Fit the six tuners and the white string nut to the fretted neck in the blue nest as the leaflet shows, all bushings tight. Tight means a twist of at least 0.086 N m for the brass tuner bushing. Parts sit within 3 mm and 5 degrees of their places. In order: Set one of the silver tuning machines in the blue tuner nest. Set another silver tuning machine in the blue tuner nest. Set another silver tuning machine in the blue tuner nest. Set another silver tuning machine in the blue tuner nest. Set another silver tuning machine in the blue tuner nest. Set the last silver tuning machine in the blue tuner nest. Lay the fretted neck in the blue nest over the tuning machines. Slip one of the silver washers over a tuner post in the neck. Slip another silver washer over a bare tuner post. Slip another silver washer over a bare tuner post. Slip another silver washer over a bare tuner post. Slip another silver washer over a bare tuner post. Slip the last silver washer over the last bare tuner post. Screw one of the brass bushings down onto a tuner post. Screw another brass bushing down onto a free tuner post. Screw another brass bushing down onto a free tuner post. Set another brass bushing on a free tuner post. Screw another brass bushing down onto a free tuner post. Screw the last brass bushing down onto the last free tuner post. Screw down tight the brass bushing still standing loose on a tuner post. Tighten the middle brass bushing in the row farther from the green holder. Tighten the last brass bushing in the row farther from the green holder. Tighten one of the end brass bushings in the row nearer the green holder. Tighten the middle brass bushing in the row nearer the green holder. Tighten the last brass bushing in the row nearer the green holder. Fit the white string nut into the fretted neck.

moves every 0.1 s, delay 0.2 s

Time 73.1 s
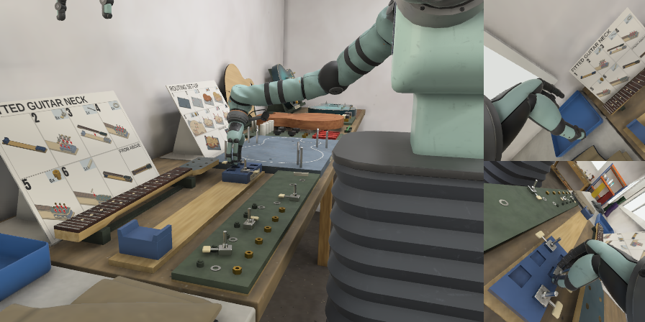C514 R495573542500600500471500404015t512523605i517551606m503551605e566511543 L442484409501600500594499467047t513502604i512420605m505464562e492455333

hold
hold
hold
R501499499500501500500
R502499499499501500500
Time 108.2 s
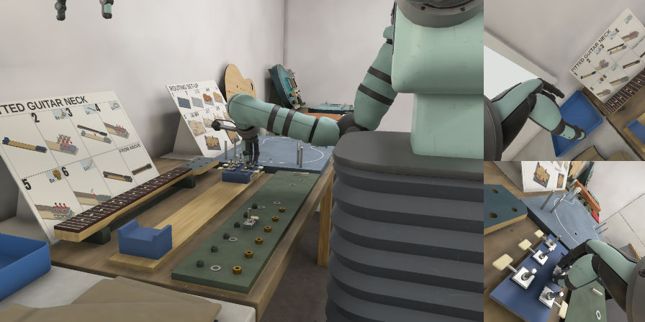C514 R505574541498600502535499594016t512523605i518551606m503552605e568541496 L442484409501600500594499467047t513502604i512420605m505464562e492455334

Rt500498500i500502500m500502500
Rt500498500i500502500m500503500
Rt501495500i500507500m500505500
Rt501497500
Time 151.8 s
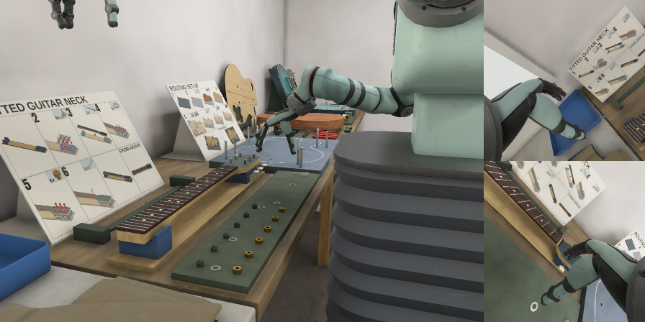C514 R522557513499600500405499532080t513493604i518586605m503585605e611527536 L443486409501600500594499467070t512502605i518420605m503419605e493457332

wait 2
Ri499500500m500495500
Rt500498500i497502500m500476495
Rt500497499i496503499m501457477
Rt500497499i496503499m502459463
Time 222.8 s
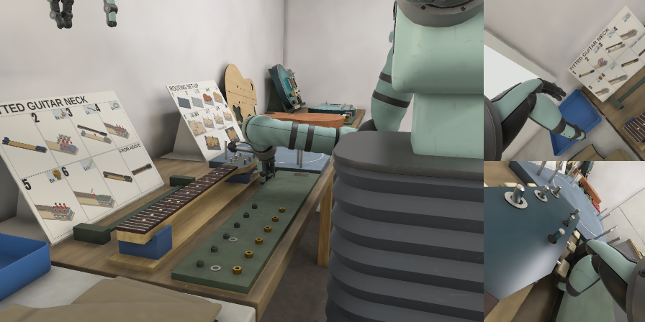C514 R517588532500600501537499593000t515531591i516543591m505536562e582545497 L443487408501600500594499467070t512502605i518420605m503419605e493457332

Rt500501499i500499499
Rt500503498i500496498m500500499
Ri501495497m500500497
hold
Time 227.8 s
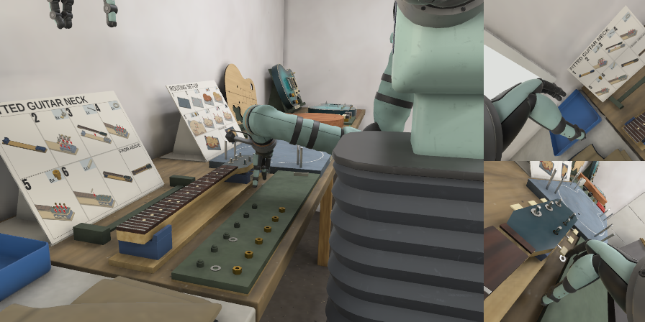C514 R512582521490599499532505595056t512493604i513585605m505537562e583546491 L443487408501600500594499467070t512502605i518420605m503419605e493457332

R501503500
R501503501
R501502500
R501501499
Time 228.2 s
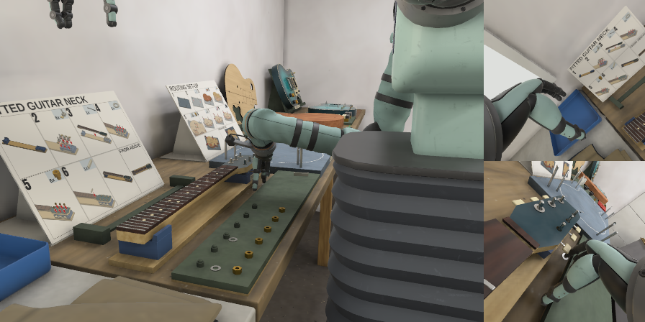C514 R512584520490599498532505595056t512493604i513585605m505537562e583546491 L443486408501600500594499467070t512502605i518420605m503419605e493457332

R500500498
R499499497
R499499495
R499499494
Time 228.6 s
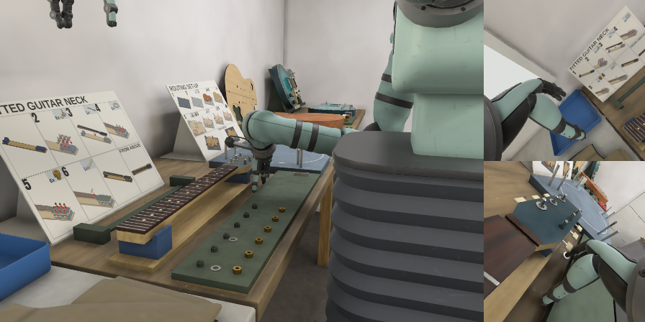C514 R512584519490599499532505595056t512493604i513586605m505537562e582546491 L443486408501600500594499467070t512502605i518420605m503419605e493457332

R499499494
R499499495
R500499495
R500499495
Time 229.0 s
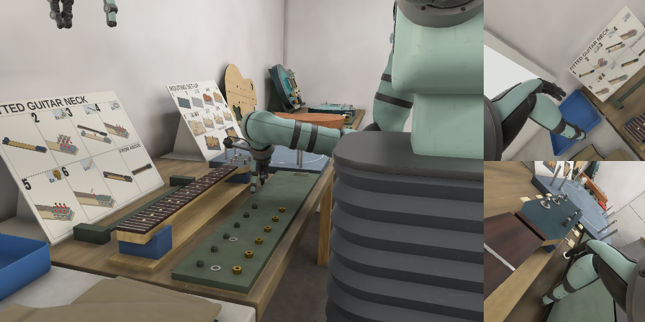C514 R510584516490599499532505595056t512493604i513586605m505537562e582546489 L443487408501600500594499467070t512502605i518420605m503419605e493457332

R499499496
R499499497
hold
R501499500
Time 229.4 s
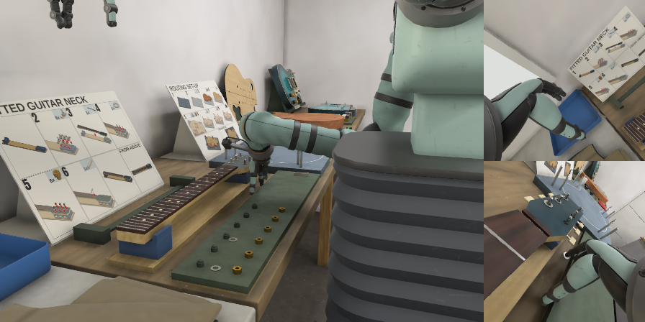C514 R510584515490599499532505595056t512493604i513586605m505537562e581546487 L443486408501600500594499467070t512502605i518420605m503419605e493457332

hold
Ri499498500
Ri499497500
Ri500496501
hold
Ri500501500
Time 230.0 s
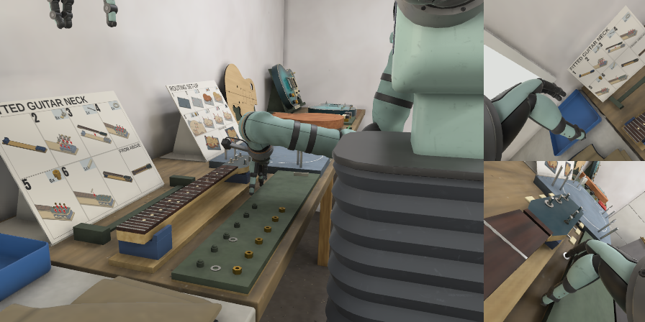C514 R510584515490599499532505595055t512493604i512584605m505537562e581546487 L443487408501600500594499467070t512502605i518420605m503419605e493457332

R501499500i500502500
R501499499i500503499
R500499498
R500499496
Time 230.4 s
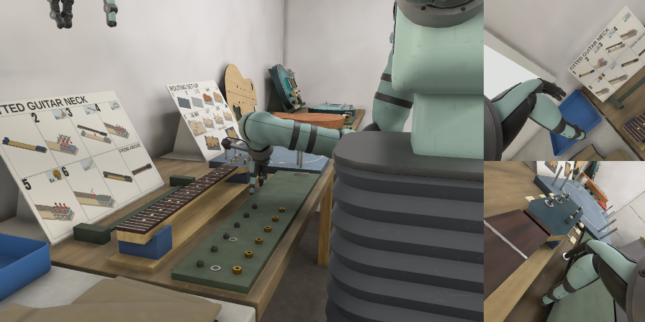C514 R510584514490599498532505595055t512493604i512584605m505537562e581546487 L443487408501600500594499467070t512502605i518420605m503419605e493457332

R499499494
R498499492e497499501
R498499492i501499500e497499503
R498499492i501498501e497499501
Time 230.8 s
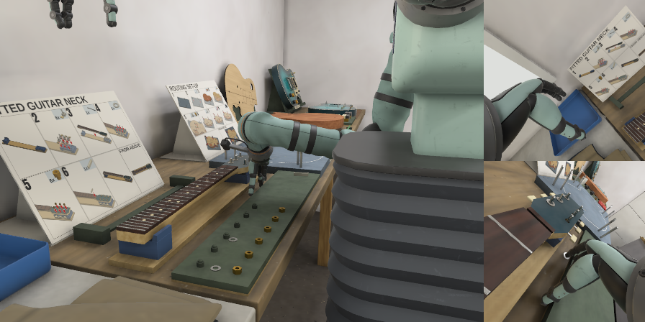C514 R509584512490599499532505595056t512493604i512586604m505537562e580546486 L443487408501600500594499467070t512502605i518420605m503419605e493457332

R498499492i501496501e496499500
R497499493i500495501e496499500
R497499493i500494501e495499501
R497499493i500495501e495499501
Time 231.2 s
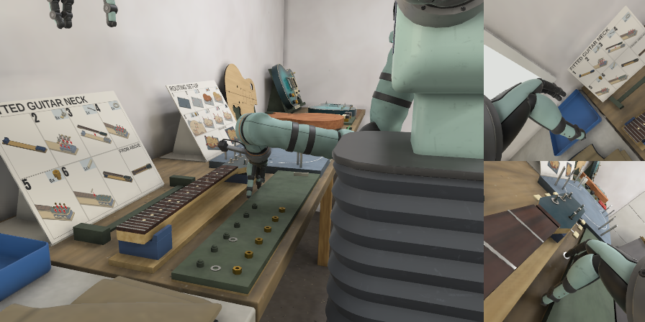C514 R507584508490599499532504595054t512493604i513583605m505537562e579546486 L443487408501600500594499467070t512502605i518420605m503419605e493457332

R496499493i500495501e495499501
R496499493i500495501e494498501
R496499493i500495501e494498501
R496499493e494498501
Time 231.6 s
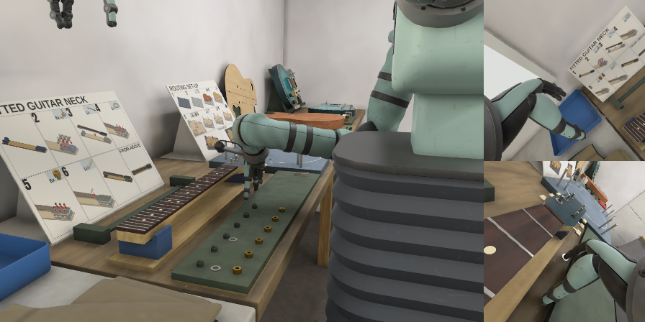C514 R506584505490599499532504595052t512493604i513578606m505537562e576545487 L443487408501600500594499467070t512502605i518420605m503419605e493457332

R496499494i500497501e494498501
R495499493e493498501
R495499493e494498501
R497499495i500498500e495498501
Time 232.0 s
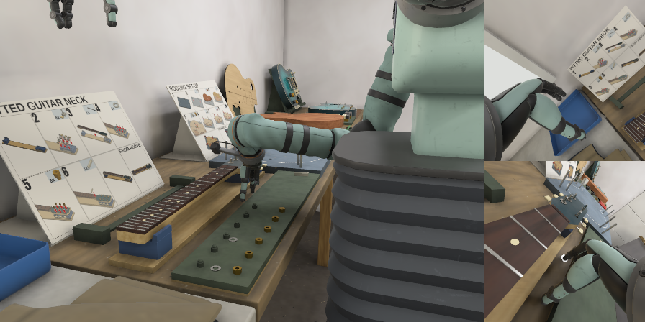C514 R503584502490599499532504595051t513493604i513576607m505537562e574544487 L443486408501600500594499467070t512502605i518420605m503419605e493457332

R498499495i500499500e496498502
R498498497e496499503
R499496499t500501500i500501500e497499502
R501494500
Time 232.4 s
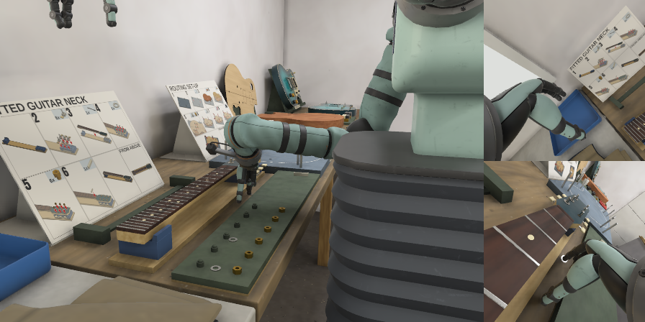C514 R501584499490599499532504595051t513493604i513575607m505537562e572543487 L443487408501600500594499467070t512502605i518420605m503419605e493457332

R502492502t500502501i500504500
R503493504500500499500t500506502i500501500m500500499
R503495506t500504500i499503497m500499500
R503497508500500498500t500503499m500499500
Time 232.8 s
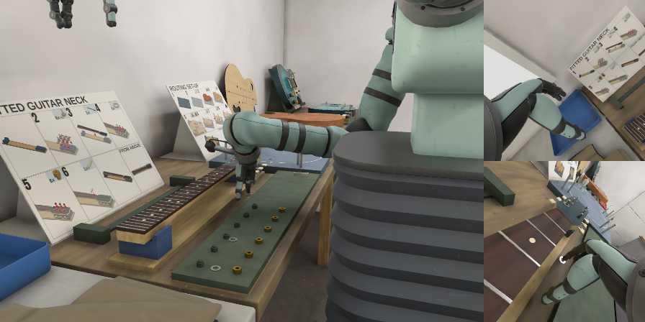C514 R501582500490599498532505595051t512494605i513578607m505537562e572543487 L443487408501600500594499467070t512502605i518420605m503419605e493457332

R504498509501500498500t500503495i500498491m500500501
R505499509501500498500t500507490i500498493
R505499510500500497500t500507490i500494490
R505499510500500497500t500510489i500494493
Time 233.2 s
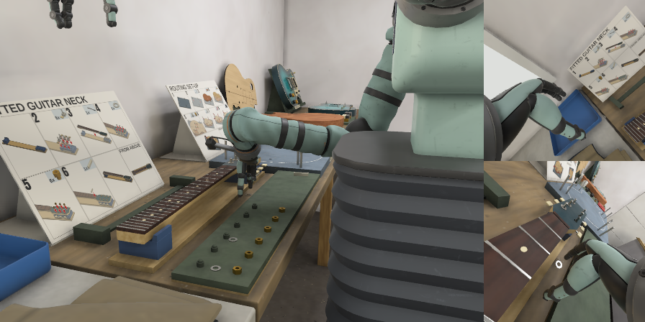C514 R503581503493600499532503595043t513500603i513576602m505536563e572544487 L443487408501600500594499467070t512502605i518420605m503419605e493457332

R505499509501500498500t501511493i501493494
R505500509501500498500t501510496i501491497
R504501509501500498500t499500500i500497498m500500499e500500500
R504501507t500499499i500499499e500500498
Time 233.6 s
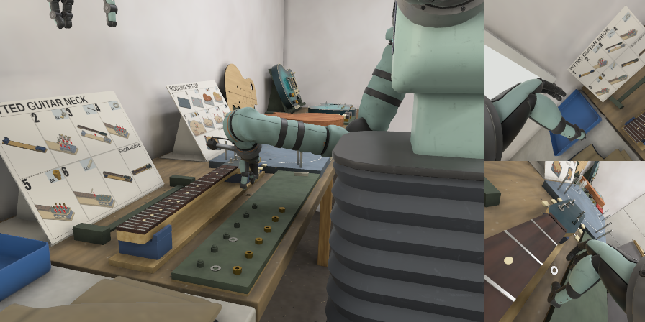C514 R504581507497600500532501595027t513513591i513568593m505537563e572544489 L443487408501600500594499467070t512502605i518420605m503419605e493457332

R503503505500500499500t500503500i500495500e500500499
R502504503t501504499i501495500e499500500
R501505501e499500500
R501504500t500502500i500498500
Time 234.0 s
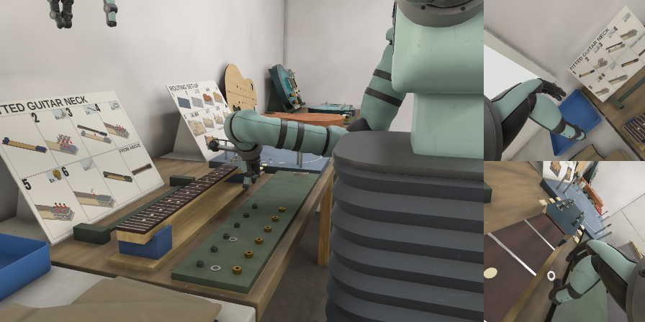C514 R506583510499600500532500595022t513515591i513563592m505537562e573544488 L443487408501600500594499467070t512502605i518420605m503419605e493457332

R501503500t500502500
R501502500i500499500
Rt500499500i500498500
R501499501t500502499i501496499m500500499
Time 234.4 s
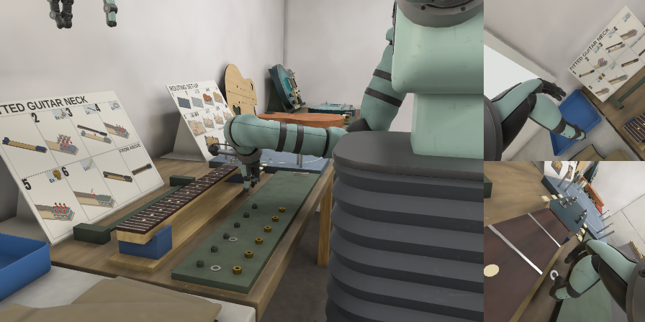C514 R506585510499600500532500595017t514518591i514560592m505537562e573544488 L443487408501600500594499467070t512502605i518420605m503419605e493457332

Rt500499500i500499500m500500501
Rt500501500i500501500m500500501
Rm500500501
R501499500
hold
R501500499
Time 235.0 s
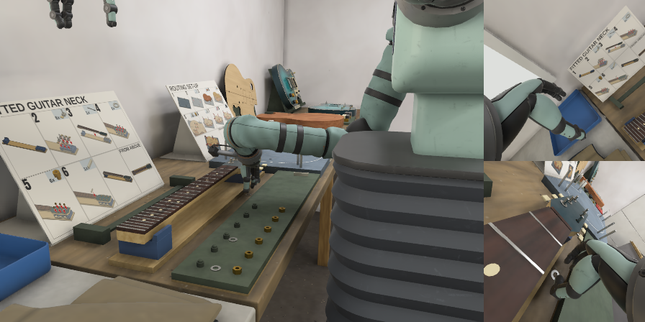C514 R505585509499600500532500595016t514519591i514559591m505536563e573544488 L443487408501600500594499467070t512502605i518420605m503419605e493457332

R500501497
R499501497
R500501498
R501502498
R501503499
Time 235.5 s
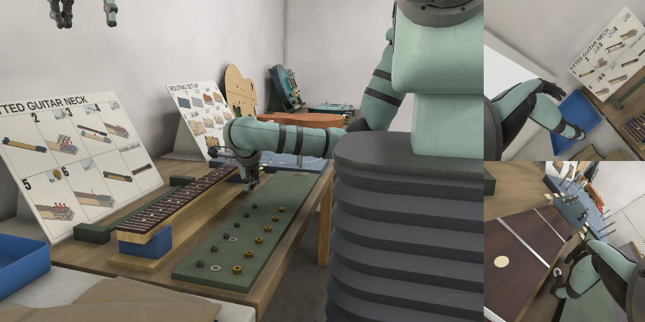C514 R505586508499600500532500595016t514519590i514559591m505536563e572544488 L443487408501600500594499467070t512502605i518420605m503419605e493457332

R501502500
R501501500
hold
R501499501
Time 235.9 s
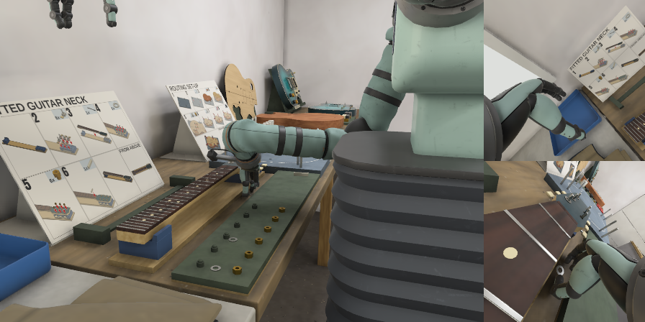C514 R505588508499600500532500595016t514519590i514559591m505536563e572543488 L443487408501600500594499467070t512502605i518420605m503419605e493457332

Rt500502500i500498500
Rt501505500i501495500
hold
Ri501495500
Rt500502500i500495500
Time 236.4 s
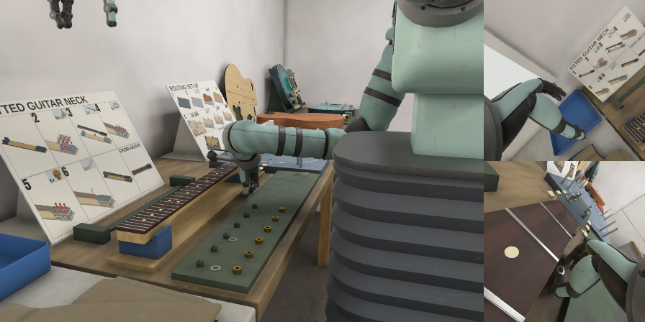C514 R505588508499600500532500595011t514523591i515555591m505536563e572543488 L443487408501600500594499467070t512502605i518420605m503419605e493457332

Rt500502500i500495500
Rt500502500i500495500
Rt500503500i500495500
Rt500503500i500495500
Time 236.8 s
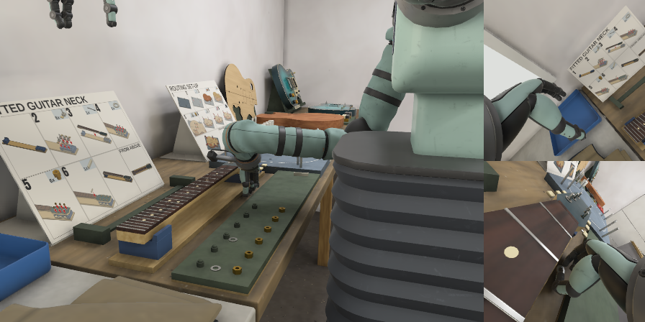C514 R505588508499600500532500595005t514525591i515550592m505536563e572543488 L443487408501600500594499467070t512502605i518420605m503419605e493457332

Rt500500499i500499499
Rt501503497i501497497m500500498
Ri501497497m500500497
Rt501505498i501495498
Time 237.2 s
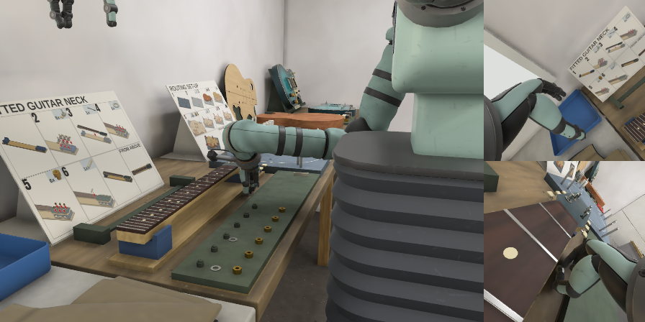C514 R505588508499600500532500595005t514525591i515549592m505536562e572543488 L443487408501600500594499467070t512502605i518420605m503419605e493457332

Rt500504499m500500497
Rm500500497
hold
hold
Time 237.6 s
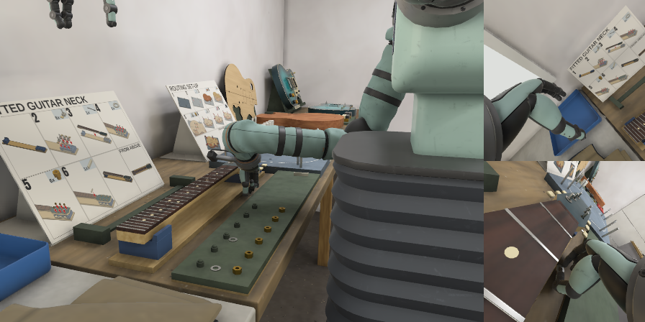C514 R505588508499600500532500595005t515525591i515549592m505537558e572543488 L443487408501600500594499467070t512502605i518420605m503419605e493457332

R501498500m500500497
R501496500
R501493500
R501492500e499500502
R502491501e499500504
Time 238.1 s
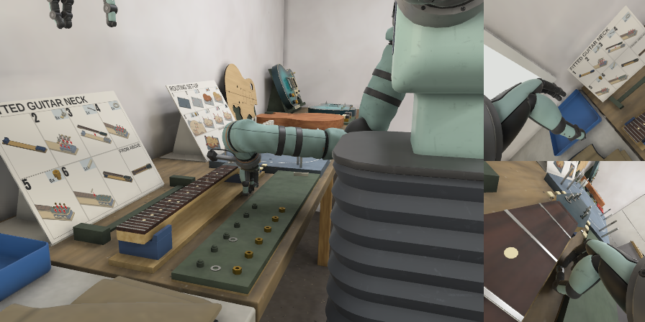C514 R505587508499600500532500595005t515525591i515548592m505537555e572543487 L443487408501600500594499467070t512502605i518420605m503419605e493457332

R502490501e499499502
R501490501e498499499
R501491501e498499497
R501494500e498500498
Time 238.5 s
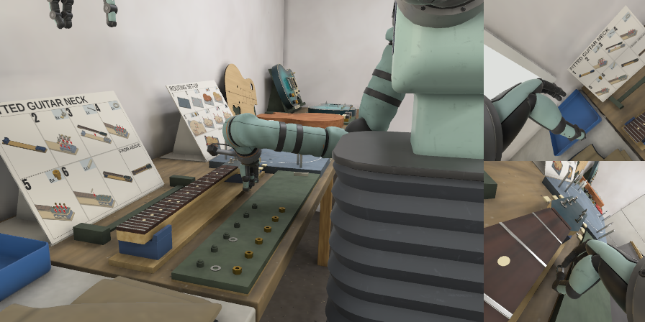C514 R505583508499600500532500595005t515525591i515548592m505537555e572543488 L443486408501600500594499467070t512502605i518420605m503419605e493457332

hold
hold
hold
R501498501
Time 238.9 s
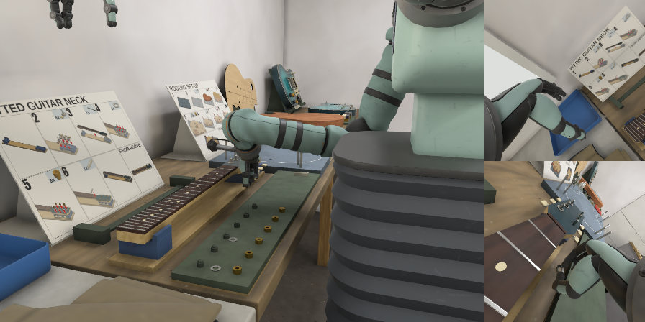C514 R505582508499600500532500595005t515525591i515548592m505537555e572543488 L443487408501600500594499467070t512502605i518420605m503419605e493457332

R501496501
R502494500e499500503
R502493501500499500500e500500503
R501491502e499500501
R501488502500498500500e499499500
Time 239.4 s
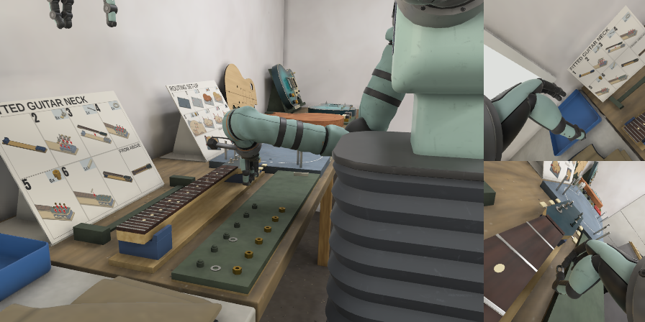C514 R505580508499600500531500595005t515525591i515548592m505537555e572544488 L443487408501600500594499467070t512502605i518420605m503419605e493457332

R501486502e499499500
R501485502500497500500e499499501
R501485503500496500500e499500502
R501486504500495500500e500500501
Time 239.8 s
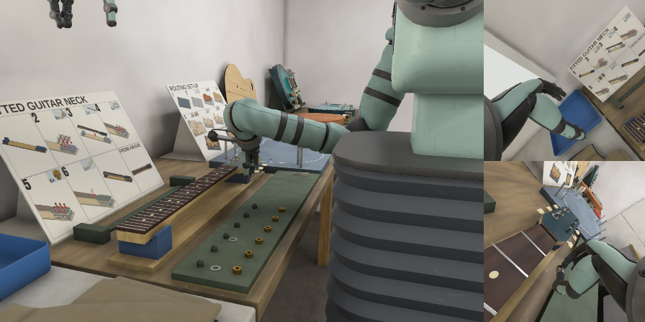C514 R505574509499600500528500596005t515525591i515548592m505537555e572543488 L443487408501600500594499467070t512502605i518420605m503419605e493457332

R501487505501493500500e501500502
R500488507501491500500e502501506
R500490509500489500500e504501512
R500491511500486500500e507501518
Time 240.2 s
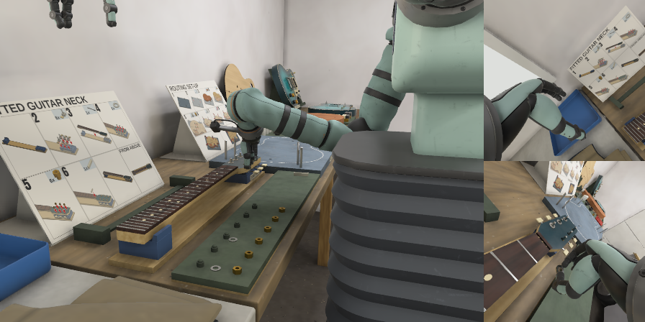C514 R504569511499600501518499598005t515525591i515548592m505537555e573544489 L443487408501600500594499467070t512502605i518420605m503419605e493457332

R500492513501484500500
R500494514501484500500
R500495514500483500500
R499496513500482500500
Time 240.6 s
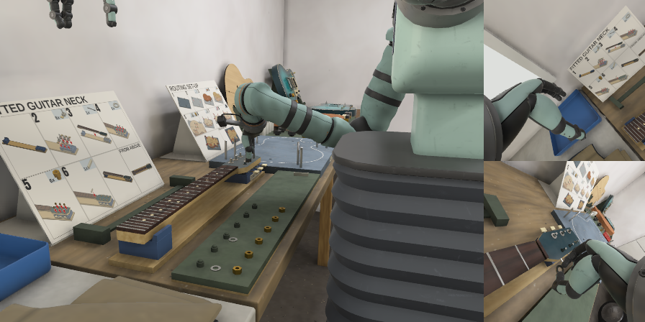C514 R504566516499600502495498600005t515525591i515548592m505537555e576543500 L443487408501600500594499467070t512502605i518420605m503419605e493457332

R499497513500483500500e510488540
R500498513500483500500e510485541
R501498513500482499500
R501499513500482499500
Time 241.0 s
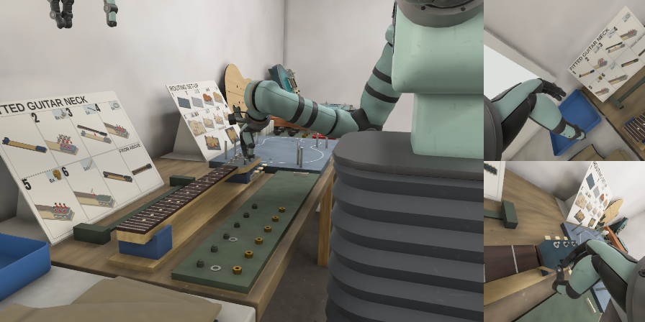C514 R503565522499600503468497595004t515525591i516548592m505537555e581539517 L443486408501600500594499467070t512502605i518420605m503419605e493457332

R500499513499483500500
R500499512499484500500
R500500511500485500500t501506497m500501499
R499500510500487500500e508481523
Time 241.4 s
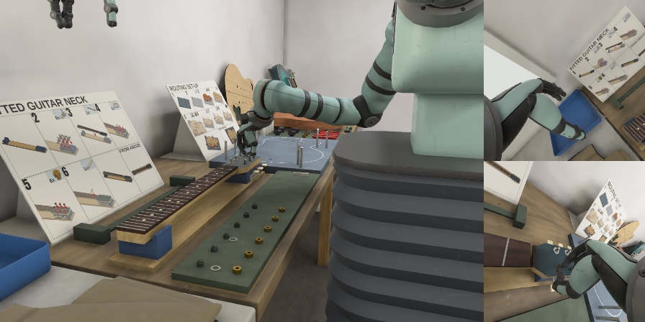C514 R502565527500600503444498583004t514525591i516548592m505537555e586531531 L443486408501600500594499467070t512502605i518420605m503419605e493457332

R499501508500489500500
R500502506500492500500
R501502504500495500500
R501503502499496500500t500503500i500497499
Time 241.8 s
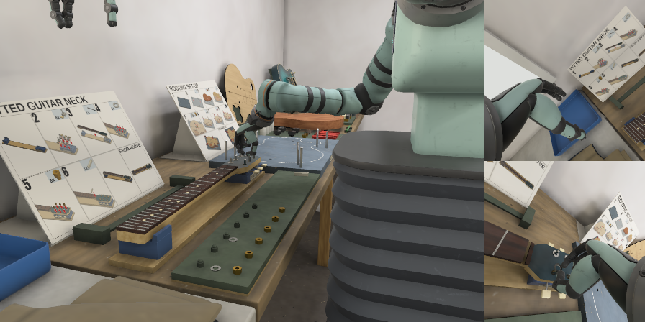C514 R502566531500600503430497572001t515528589i516546591m505538554e588524539 L443486408501600500594499467070t512502605i518420605m503419605e493457332

R501502501i500498500
R501501500t499502502i500498501m500499509
R501501500t499503501
Rt500504501i500499501
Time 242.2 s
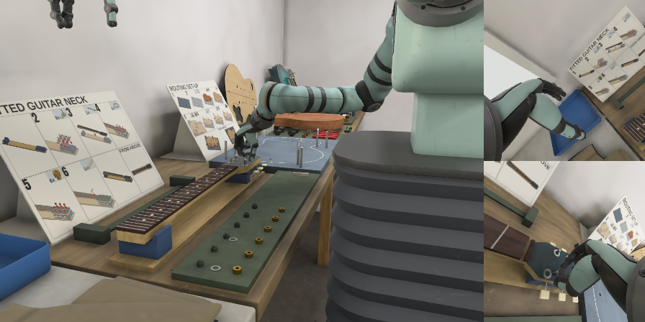C514 R502568532500600503428498569000t515531589i516543590m505537555e589524540 L443486408501600500594499467070t512502605i518420605m503419605e493457332

R501499500t500504500
Rt501500500
Rt500502498i500497498m500500499
Rt501504497i501495497m500500497
Rt500504498m500500498
R501498500500498501500t500502499i500498499
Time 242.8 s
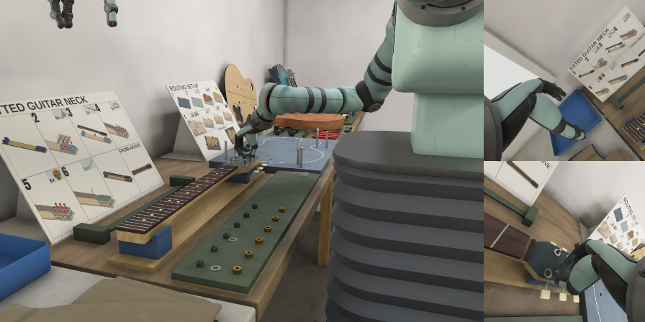C514 R502568532500600503428498569000t515534590i516543591m505536561e589524540 L443486408501600500594499467070t512502605i518420605m503419605e493457332

R501497500500496500500t500499500i500502500m500500501
R501496500500492500500t500497500i499506500m500500502
R501495499500488500500t500498500i499504500
R501496499500486500500t500496500i499506500
